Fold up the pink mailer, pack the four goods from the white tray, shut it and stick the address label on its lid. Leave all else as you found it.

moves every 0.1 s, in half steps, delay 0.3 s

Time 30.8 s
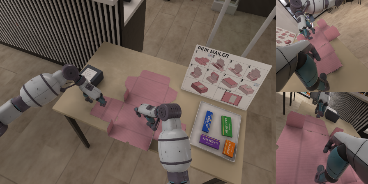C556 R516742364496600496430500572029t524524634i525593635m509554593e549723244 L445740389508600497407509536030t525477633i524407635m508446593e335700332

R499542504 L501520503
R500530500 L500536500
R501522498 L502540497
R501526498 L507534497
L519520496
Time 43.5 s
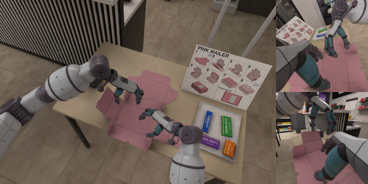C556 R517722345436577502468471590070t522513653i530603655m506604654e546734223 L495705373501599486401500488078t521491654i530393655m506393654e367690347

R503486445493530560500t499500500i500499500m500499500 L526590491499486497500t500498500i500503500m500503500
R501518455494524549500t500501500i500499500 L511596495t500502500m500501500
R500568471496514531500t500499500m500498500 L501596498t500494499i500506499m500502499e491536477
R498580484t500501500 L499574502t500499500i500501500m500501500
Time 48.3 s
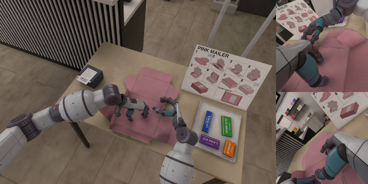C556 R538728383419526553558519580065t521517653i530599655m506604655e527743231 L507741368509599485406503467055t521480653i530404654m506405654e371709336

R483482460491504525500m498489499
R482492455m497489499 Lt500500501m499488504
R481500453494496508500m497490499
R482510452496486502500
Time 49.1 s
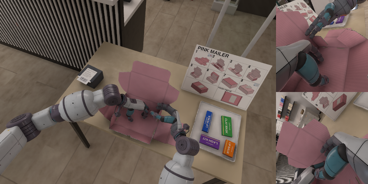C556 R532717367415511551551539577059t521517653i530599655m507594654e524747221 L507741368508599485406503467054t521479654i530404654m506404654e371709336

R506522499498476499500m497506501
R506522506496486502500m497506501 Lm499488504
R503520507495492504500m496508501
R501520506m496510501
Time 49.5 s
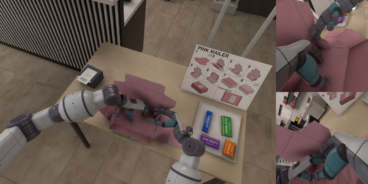C556 R531719360407515534537535586059t521517653i530599655m506593653e531745219 L507741368508599486406503467056t522480653i530404654m505404654e371709336

Rm496511502 Lt500499500
Rm496512502 Lm500489504
R503522507m495512501 L501504503
R504526508m495513501 L502460504
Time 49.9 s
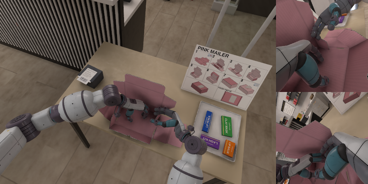C556 R531719360406515530533534588059t521517653i530599655m506593654e533743221 L507741368509599486406504467056t522481653i530404654m505403654e371709336

R504528508m495513500 L506424502495498504500
Rm495515501 L511402498496492502500m500504498
Rm495517501 L511422491499482502500m501509497
Rm494518501 L513444487501470498500m501509497e503486509
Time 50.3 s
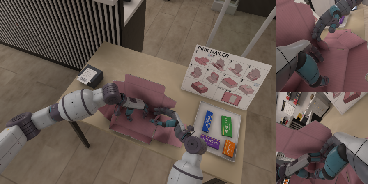C556 R531719360406516530533534588059t521517653i530599655m506593654e533743221 L507733368508598484406502466061t522480653i530404654m505393658e372706338

Rm494519500 L512464486502462497500
Rm494520500 L513472484502460497500m500503499
Rm493520500 L511476476502460497500
Rm493520500 L507482468502460497500
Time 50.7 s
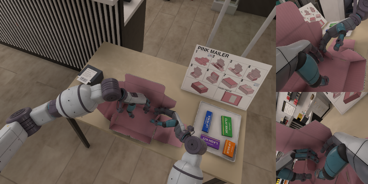C556 R531719360406516530533533588059t521517653i530599655m507594654e532743221 L509720365511598486412503453056t522480653i530404654m506402655e373703340

R506528506491500506500m493520500 L497494455501460498500
Rm492520500 L485508440503460499500
L474520427503460499500
L467524423503460499500e504542469
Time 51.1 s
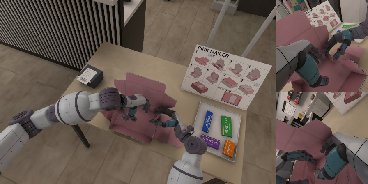C556 R530719360406516530533533588061t521517653i530599655m507597654e532743221 L510715359517598491429506430055t522480653i530404654m506404654e374705339

Rm492519500 L469534427502462501500e507542468
L476548438502466501500e509544465
Rm491519500 L486576457501476503500e498546460
L494604479e479542460
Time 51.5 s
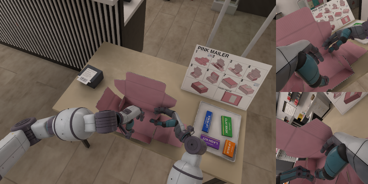C556 R530719360406515530533533588062t521517653i530599655m507599654e532744221 L503718343521598499455509411055t522480653i530404654m506404654e375715331

L503598509e476526472
L513562538499500502500e488508492
L519516551e504492508
Rm491518500 L521490545e512486515
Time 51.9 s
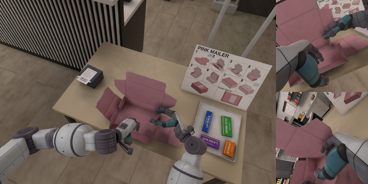C556 R530719360406515530533533588062t521517653i530599655m506599654e532744221 L501734337520598502465509407055t522480653i530404654m506404654e372723324

L519476539e515482517
R506532506 L517472540e517482518
L517476543e517482518
Rm490517500 L518484545e515484517
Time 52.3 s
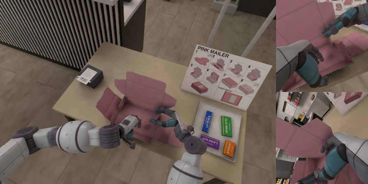C556 R530718360406515530533533588062t521517653i530599655m506599655e532744221 L503734344520598502465509407056t522480653i530404654m506404654e373722325

L517490540e511486512
hold
hold
Rm491515500 Lt501496501
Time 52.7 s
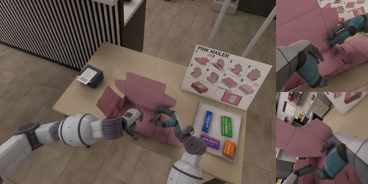C556 R530719360406515530534532588063t521517653i530599655m506601655e532744221 L506729352520598502465509407057t521482653i530404654m506404654e377718329

hold
R506532506491500506500m491514499
R503534502504498501500m491513499 Lt501496500
R504536498518496495500 L506506506t501495499
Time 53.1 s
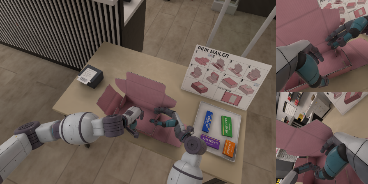C556 R530719360406515530534532588063t521517653i530599655m506601655e532744221 L506729353520598502465509407057t521482654i530404654m506404654e377717330

R502542497526494493500m492513500 L506506509
R502544497526494493500
R499546497528494494500m493509500
R497546498528496494500m493506500 Lt501497500
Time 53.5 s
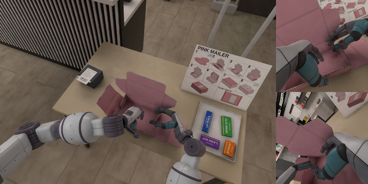C556 R530720359406517531534519592064t521516653i530599655m505603655e530745220 L507729353520598502465509407055t521480654i530404654m506404654e377717330

R496546499528496494500m494504499
R494544501522496496500m494502499
R496538502511496498500t497501500i500499500m497504499 Lt502498500
Rt493507499i500495500m501498500
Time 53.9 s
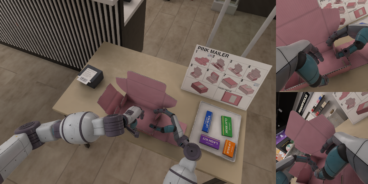C556 R530724358407516532531492595066t522516653i530599655m505607655e522749219 L507729354520598502465509407055t521480653i530404654m506404654e377717330

Rt491512498i500491499m502493499
Rt490510498i500492499m501491499 Lt500501500
Rt490501500i500498500 Lt499502500
Rt490494501i500503500m497493500
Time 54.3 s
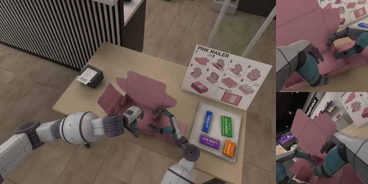C556 R529727357406517531528483594054t533527653i530594654m507608654e519750220 L507729354520598502465509407053t523478653i530404654m506404654e377717330

Rt491491501i500504500
Rt491490501i500504500 L502504504
Rt491491501m497496501
Rt490491501i500503501 L502504504
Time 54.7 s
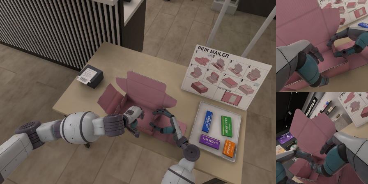C556 R529727358406516531529483594048t531530652i530594654m509603654e519750220 L507729354520598502465509407055t522479653i530404654m506404654e378717330

hold
Rt490492500m498497500
Ri500501500
Rt490500499i500494499m498496499 L496486492500508500500
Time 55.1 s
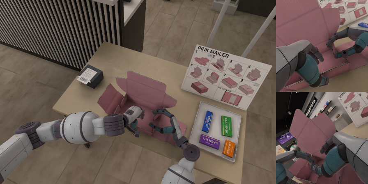C556 R529727358406516531529483594054t531526653i530597655m508603655e519750220 L507729354520598502465509407055t522479653i530404654m506404654e378717330

Rt490504499i500492499m498495499 L484454473502522501500
Rt491509499i500490499m497493499 L476422472502540504500
Rt491506499 L472408491501556506500e452434547
Rt491500500i500498500 L464414522502566504500e433422549
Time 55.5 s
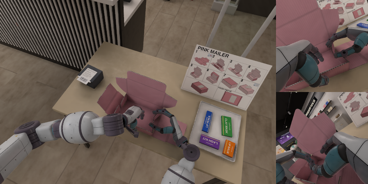C556 R529727358406516531529483594049t532528652i530593654m509602654e519750220 L506725352520598501459509409055t522480653i530404654m506404654e376716331

Rt492494501i500502500 L447432544505568503500e411422539
Rt492492501i500504500 L425454556507568504500
Rt492491501i500504500m497496500 L409468564509568504500
Rt492491501 L400480571509568504500
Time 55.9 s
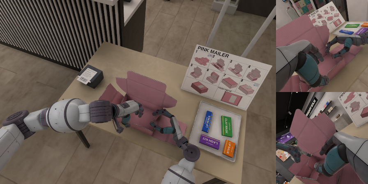C556 R529727358406516531529482594039t530535652i530587654m508601654e519750220 L500710352516599498429510430055t522480653i530404654m506404654e368706338

Ri500502501 L396486573509568504500
Rm498497500 L393490578509564501500
Rt491493500i500501500 L389498584504556498500
Rt491493500i500501500 L387506591499548497500
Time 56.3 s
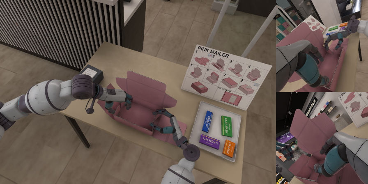C556 R529727358406516531529483594046t530530653i530592654m508600654e519750220 L478703365511599500403511477055t522480653i530404654m506404654e342690341

L388510593497546498500
Rt491493501 L390522590497544498500
L393540585496540495500
L406570569497530491500
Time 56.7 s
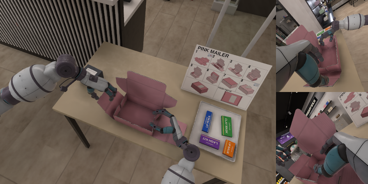C556 R529727358406516531529483594048t531529652i530594655m508600654e519750220 L456703382513599498402513514055t522480653i530404654m506404654e331685338

L427606548493514486500
L453604527494504487500e481536471
Rt490494500 L481562511
L497514505
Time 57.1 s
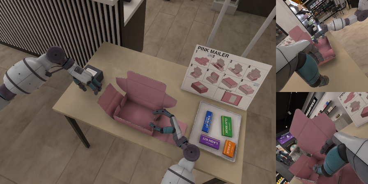C556 R529727358406516531529483594049t531528653i530594655m508600654e519750220 L437715395520598493408521533055t522480653i530404654m506404654e327689334

L504504501
hold
hold
hold
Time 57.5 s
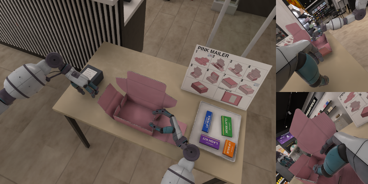C556 R529727358406516531529483594049t531528653i530594655m508600654e519750220 L435722396523597492409524533055t522480653i530404654m506404654e326691332

hold
hold
R499522504498502503500
R500522507
